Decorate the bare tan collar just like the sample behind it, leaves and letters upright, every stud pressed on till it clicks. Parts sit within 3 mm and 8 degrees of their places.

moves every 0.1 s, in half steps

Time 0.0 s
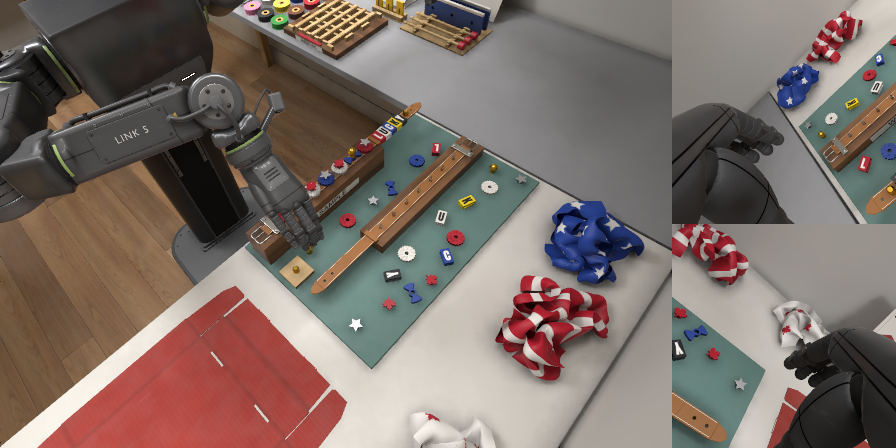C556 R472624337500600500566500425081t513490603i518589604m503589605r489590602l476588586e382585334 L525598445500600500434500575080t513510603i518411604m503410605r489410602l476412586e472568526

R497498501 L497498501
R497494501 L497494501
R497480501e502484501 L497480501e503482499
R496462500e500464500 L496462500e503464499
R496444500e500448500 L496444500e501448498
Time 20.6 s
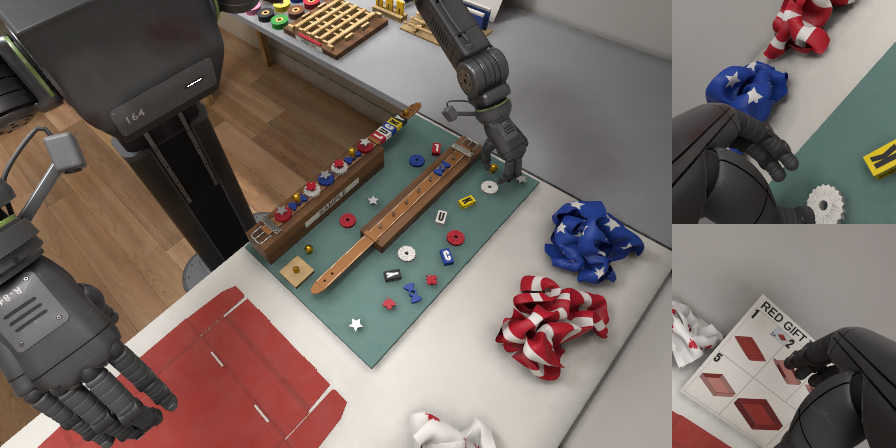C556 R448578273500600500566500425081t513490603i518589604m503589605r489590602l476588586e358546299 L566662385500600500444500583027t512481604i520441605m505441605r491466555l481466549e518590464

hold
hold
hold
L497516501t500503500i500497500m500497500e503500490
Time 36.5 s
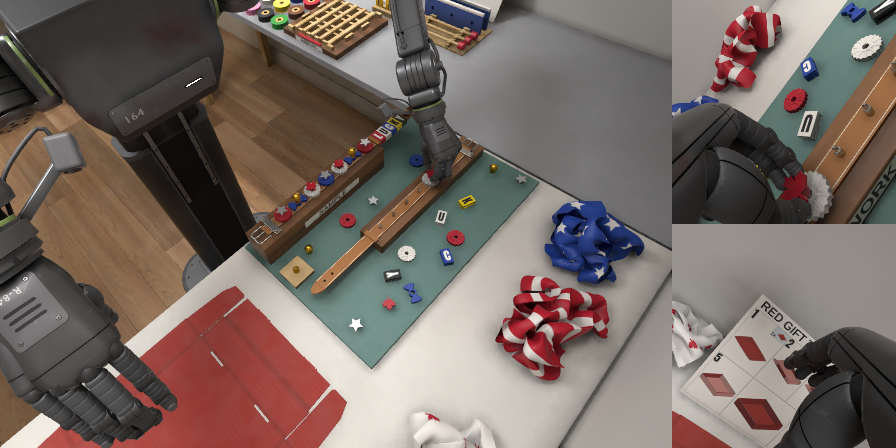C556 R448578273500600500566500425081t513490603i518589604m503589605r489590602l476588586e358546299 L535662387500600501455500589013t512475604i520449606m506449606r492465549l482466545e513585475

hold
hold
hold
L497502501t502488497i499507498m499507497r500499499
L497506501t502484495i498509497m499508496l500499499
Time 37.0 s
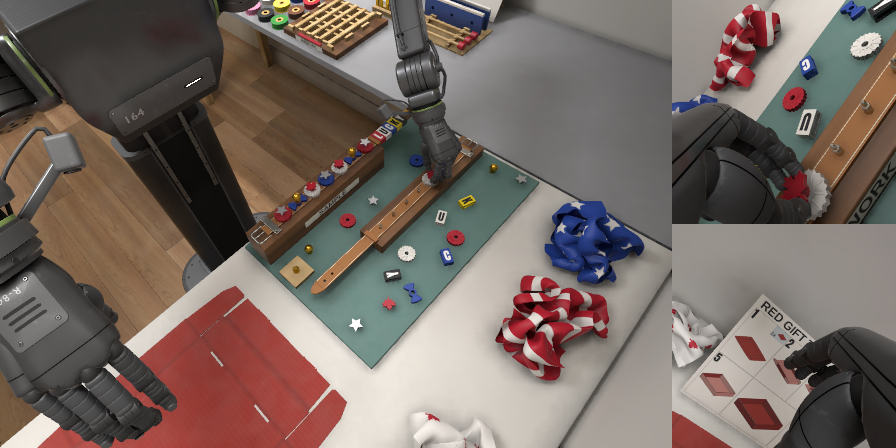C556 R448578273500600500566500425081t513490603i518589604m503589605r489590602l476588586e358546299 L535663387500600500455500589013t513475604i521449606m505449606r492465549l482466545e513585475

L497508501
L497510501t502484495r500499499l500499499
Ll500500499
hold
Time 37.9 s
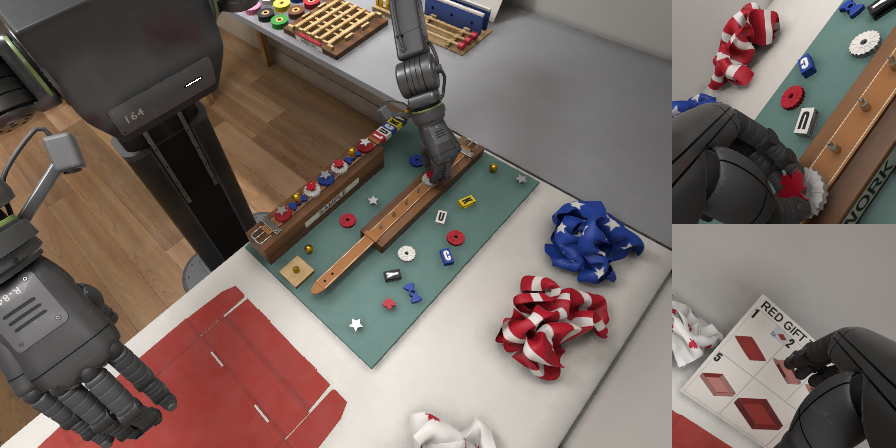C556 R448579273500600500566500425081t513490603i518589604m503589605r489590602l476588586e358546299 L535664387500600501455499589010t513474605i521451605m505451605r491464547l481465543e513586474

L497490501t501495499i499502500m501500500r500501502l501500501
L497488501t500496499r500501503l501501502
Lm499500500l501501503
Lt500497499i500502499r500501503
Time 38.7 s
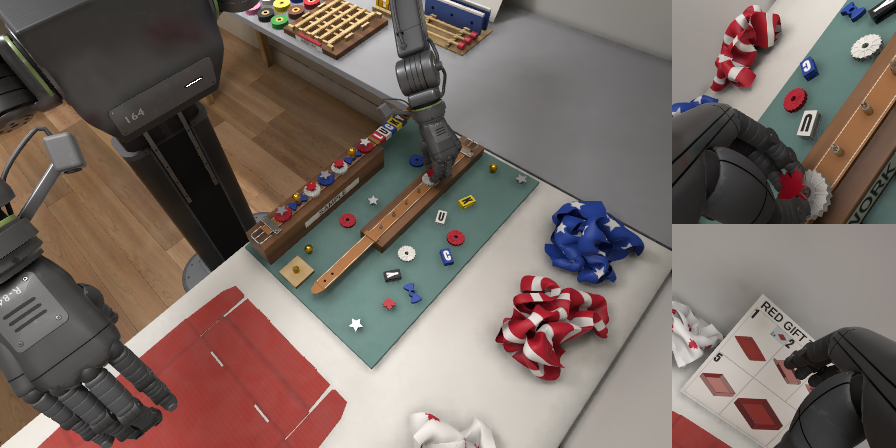C556 R448578273500600500566500425081t513490603i518589604m503589605r489590602l476588586e358546299 L535662387500600501455500589012t512474604i521450606m505450605r491466552l482466547e513585475

L499500502
L500506500r500500501
Ll501501501
L497506501
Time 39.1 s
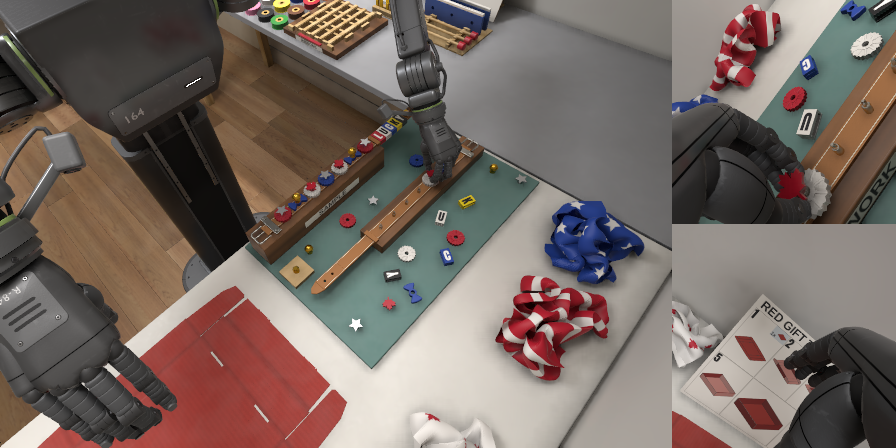C556 R448578273500600500566500425081t513490603i518589604m503589605r489590602l476588586e358546299 L535663387500600500455500589012t512475605i521450605m505450605r491466553l482467548e513586475

L497502501
Lr500500501
hold
hold
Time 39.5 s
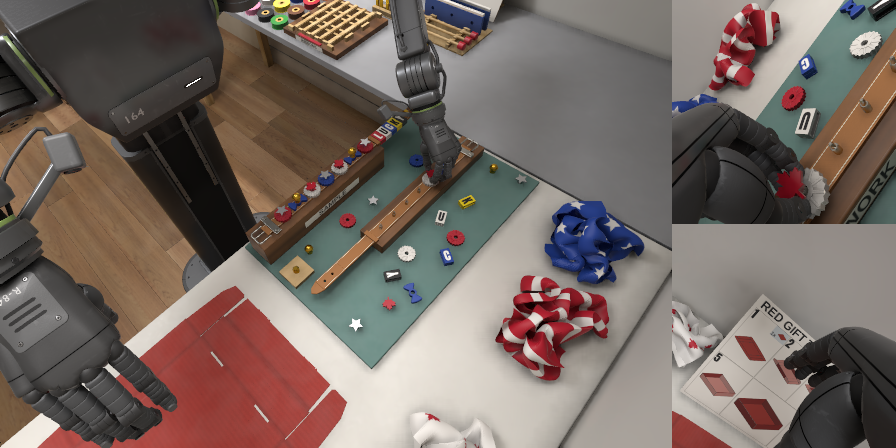C556 R448578273500600500566500425081t513490603i518589604m503589605r489590602l476588586e358546299 L535663387500600501455500589011t512474605i521450605m505450605r491466554l482467549e513586474

Lt500499500i500501500
Lt500501500i500501500r500500499
Li500499500m500499500
Lt500502500i500498500m500498500
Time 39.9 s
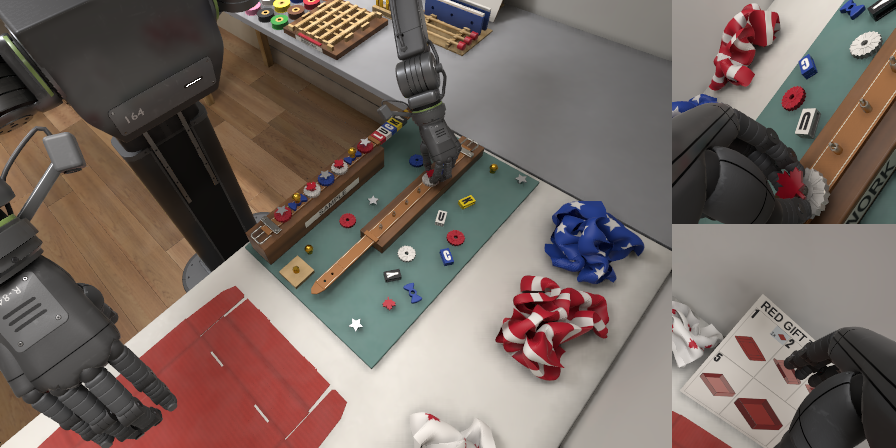C556 R448578273500600500566500425081t513490603i518589604m503589605r489590602l476588586e358546299 L535663387500600501455500589012t512475605i521450606m505450605r491466553l482467549e513586474

Lt500502500i500497500m500497500
Lt500503500i500496500m500496500
Lt500507500i500491500m500491500r500500501l500500501
Lt500505500i499492500r500500502
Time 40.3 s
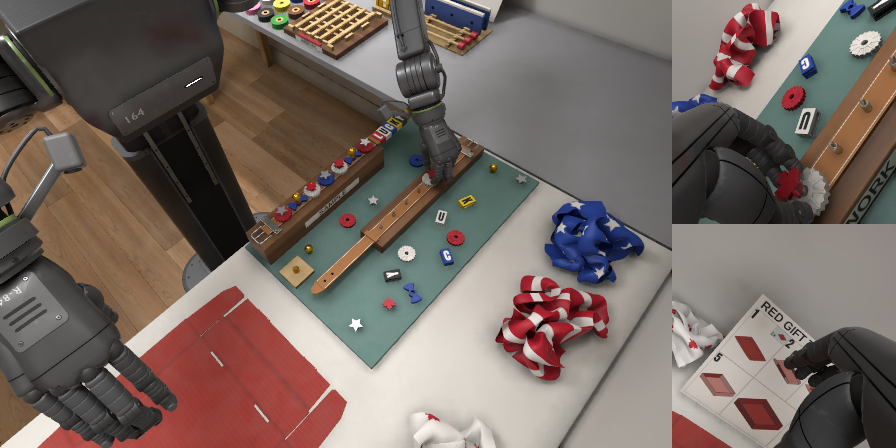C556 R448578273500600500566500425081t513490603i518589604m503589605r489590602l476588586e358546299 L535663387500600501455500589020t512479605i521445606m505445605r491466553l482467549e513586474

hold
Ll500500501
hold
hold
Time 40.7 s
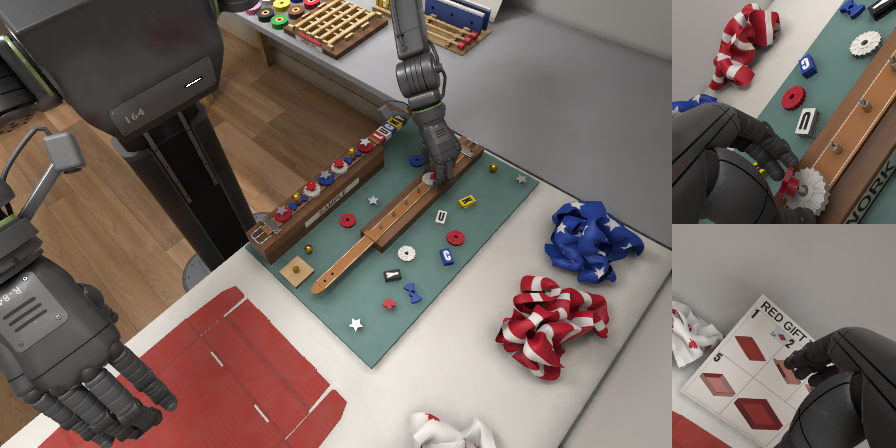C556 R448578273500600500566500425081t513490603i518589604m503589605r489590602l476588586e358546299 L535663387500600501455500589029t512482605i520439606m505440605r491466555l482467550e513586474

L497492501
L497480501
L497474501
hold
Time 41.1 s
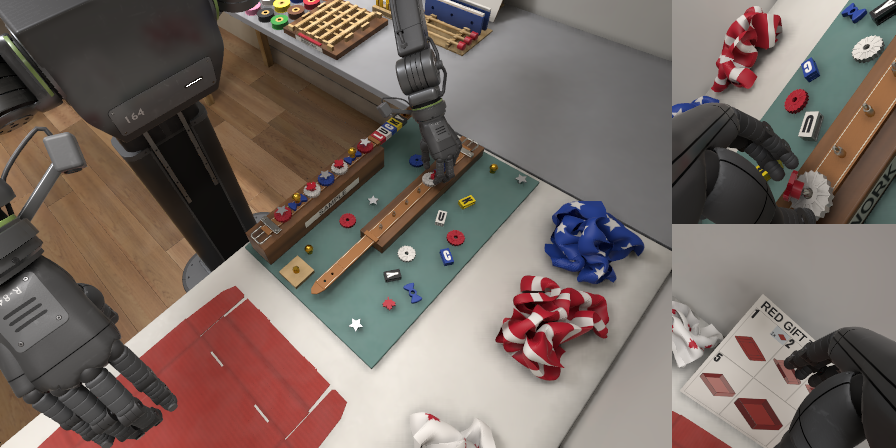C556 R448578273500600500566500425081t513490603i518589604m503589605r489590602l476588586e358546299 L535661387500600500455500589029t512482605i520439606m505440605r491466555l482467550e513585475

hold
hold
hold
Lt501493500i500506500m501504501
hold
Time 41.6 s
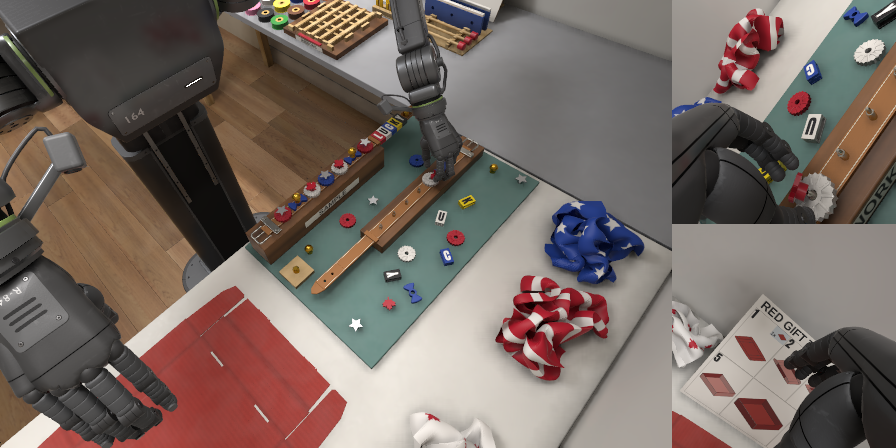C556 R448578273500600500566500425081t513490603i518589604m503589605r489590602l476588586e358546299 L535660387500600501455500589025t512479605i520442606m505441605r491466555l482467550e513585476

Li500506500m500505500
Lt500495500i500507500m500506500
Lt500495500i500506500m500506500
Lt500495500i500507500m500506500
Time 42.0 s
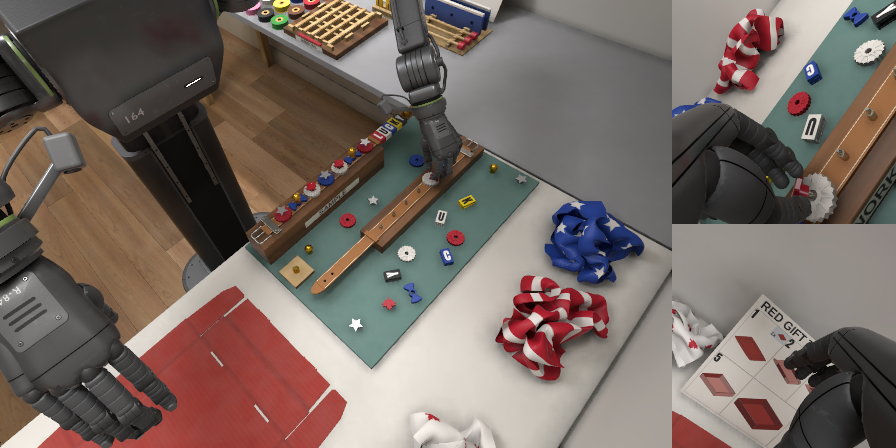C556 R448578273500600500566500425081t513490603i518589604m503589605r489590602l476588586e358546299 L535660387500600500455500589013t513473605i520448606m505447606r491466555l482467550e513585476

Lt500495499i500502499m500506499
Li499504499m500502499
Lt500491497i499507498m500505498r500500498l500499498
Lt501487495i499509497m499506497l501500498
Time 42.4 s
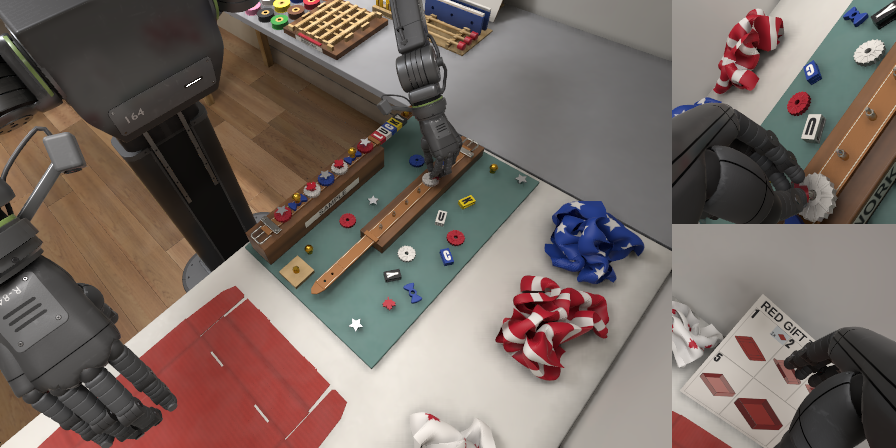C556 R448578273500600500566500425081t513490603i518589604m503589605r489590602l476588586e358546299 L534660387500600500455500589000t513466603i520454605m505453604r491466554l482467549e513585476

Lt501490497i499506498m499504498r500500498
Lt500498499i500501499m499500500r500500498l501500498
L499500502t500501501m500499501r500500498
L497504501t500505502i500498501m501498502r500500503l500500502
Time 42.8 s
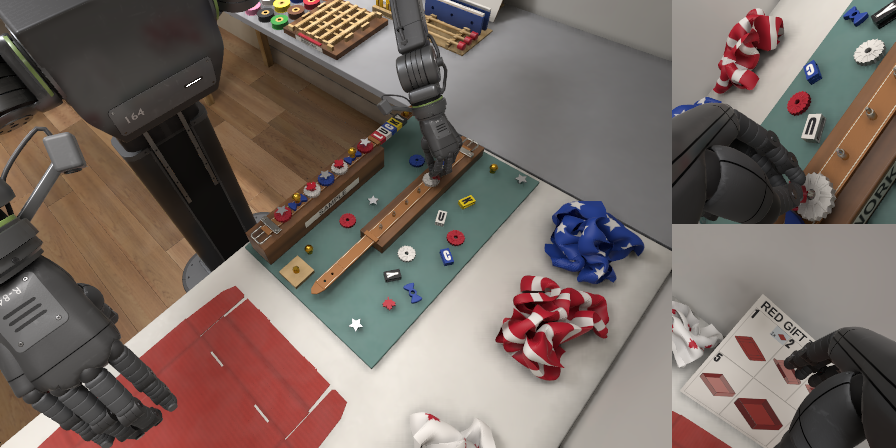C556 R448578273500600500566500425081t513490603i518589604m503589605r489590602l476588586e358546299 L535660387500600501455500589000t513463602i520455604m504455604r492466552l483467547e513585476

L497510501t500502501i500499501m501499501r500500503
L497514501t500496499i499502500m500501500r500500501l500500501
L497510501t500494498i499504499m500501500r500500498l500500498
L497502501l501500498
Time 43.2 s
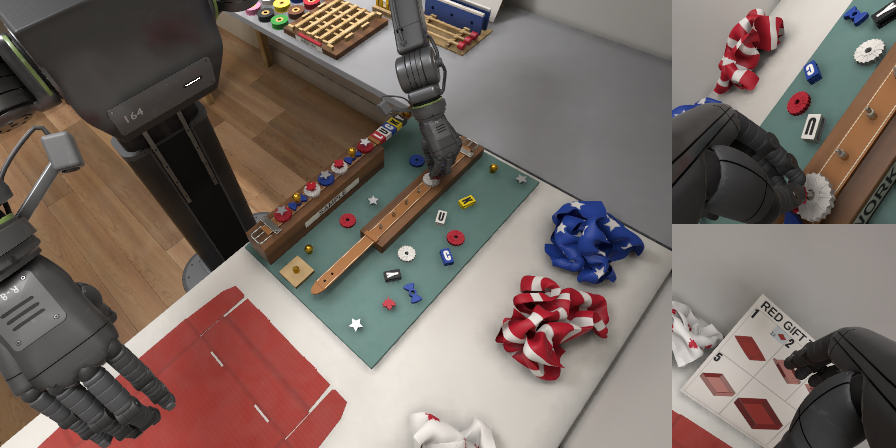C556 R448578273500600500566500425081t513490603i518589604m503589605r489590602l476588586e358546299 L535661387501600500455500589000t514464603i519456605m505456603r492466553l482467548e513585475

L499498502t500495498r500500498l501500498
Lt500496498i500502499r500500498l501500498
Lt500498499i500501499m500500501r500500498
L496498503t499499500m500499501r500500498l500500498
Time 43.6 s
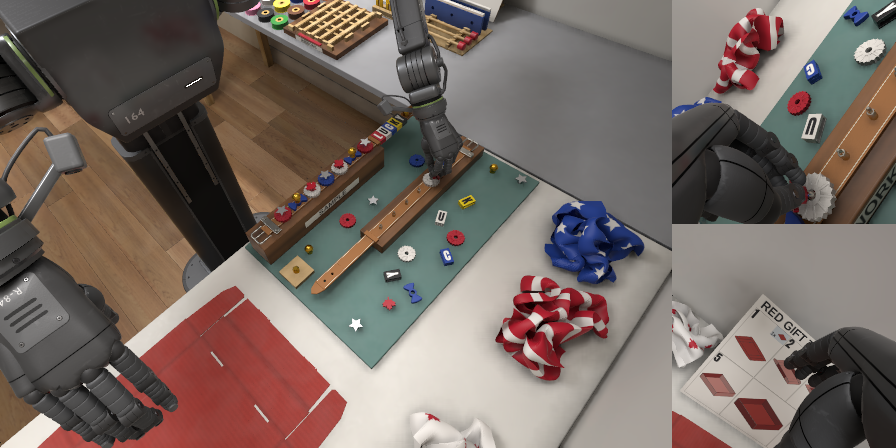C556 R448579273500600500566500425081t513490603i518589604m503589605r489590602l476588586e358546299 L535660387500600501455500589000t514464603i520455605m505456604r492466551l483467546e513585475

Lr500499498l500499499
hold
Li499500500r500499500l500499500
Lt500501500i500499500m500497500
